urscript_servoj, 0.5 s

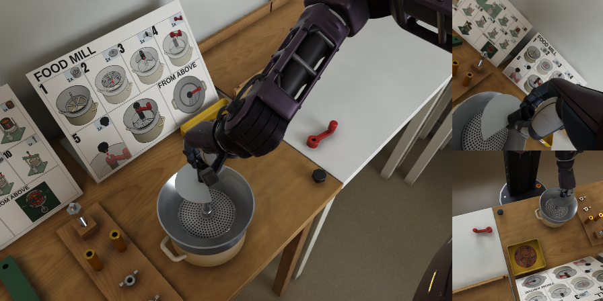R joints 84 28 -115 117 34 -78 110, 464 -43 263, 0 0 -100, 100 -10 0, 18, tips 12 23 104, 20 54 105, 5 54 105, -8 36 47, -18 35 43. Torso joints 916. Base. Camera 189 223 804, 39 -47 -79, -77 -64 0
servoj([1.4675, 0.4916, -2.0022, 2.0377, 0.6014, -1.3618, 1.9232])
rq_move(199)
set_thumb([0.012, 0.023, 0.104])
set_index([0.020, 0.054, 0.105])
set_middle([0.005, 0.054, 0.105])
set_ring([-0.008, 0.036, 0.047])
set_little([-0.018, 0.035, 0.043])
set_torso([0.916])
set_base([0.000, 0.000, 0.0000])

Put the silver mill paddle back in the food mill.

servoj([1.4857, 0.4416, -2.1000, 1.9995, 0.5613, -1.3236, 2.0239])
rq_move(246)
set_thumb([0.014, 0.044, 0.097])
set_index([0.018, 0.043, 0.102])
set_middle([0.005, 0.044, 0.101])
set_base([0.000, 0.000, -0.0001])
